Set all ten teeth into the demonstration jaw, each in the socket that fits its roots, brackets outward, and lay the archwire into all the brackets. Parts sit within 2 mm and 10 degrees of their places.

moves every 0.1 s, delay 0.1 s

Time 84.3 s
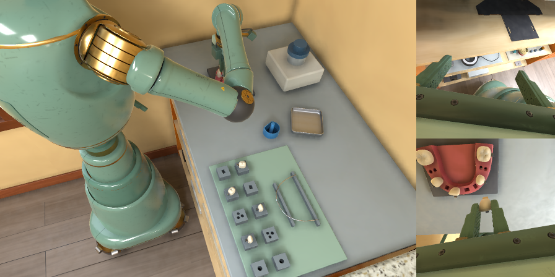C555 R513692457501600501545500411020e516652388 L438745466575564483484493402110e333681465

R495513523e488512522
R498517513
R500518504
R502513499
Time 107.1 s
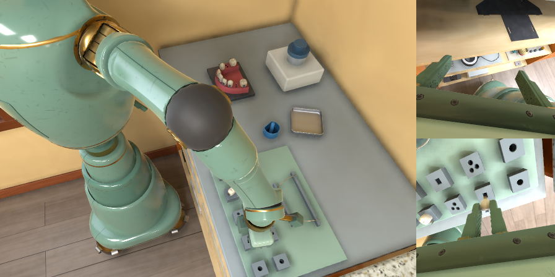C555 R527702314501600501514501401016e495583321 L438744466575564483484493402110e333681465

Re495501496
Re490504492
Re487505490
Re486506489
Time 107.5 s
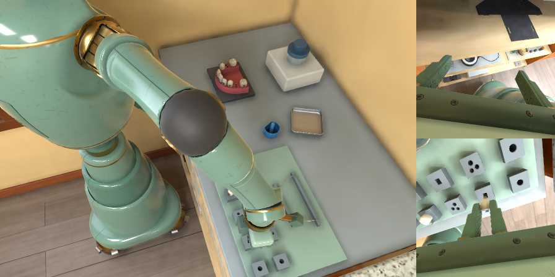C555 R527702314501600501514501401016e492585318 L438745466575564483484493402110e333682465

Re485507489
R500498500e486506490
R499493501
R500487503
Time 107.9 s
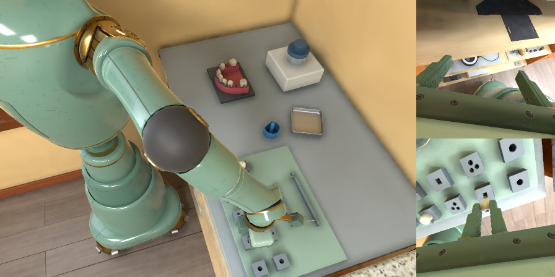C555 R527701314502600501514501401015e487586314 L438744466575564483484493402110e333681465

R500483507500501500500
R499482514
R499484523500502500500
R500487532500502500500
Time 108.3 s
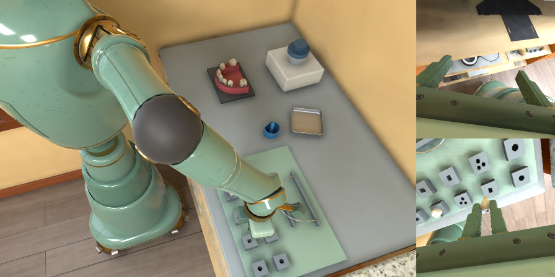C555 R527693320502600501512501401016e485580316 L438744466575564483484493402110e333681465

R501492540500503500500
R501496545501504500500
R500498549501504500500e516499511
R499499551501503500500
